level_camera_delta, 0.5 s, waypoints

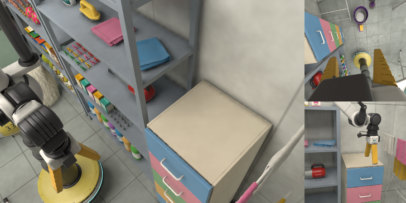R -283 702 303, 1 100 0, -72 1 -69, 111. Camera 1927, -6 78 63, 100 8 0

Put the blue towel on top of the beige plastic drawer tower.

R502481602497473487490
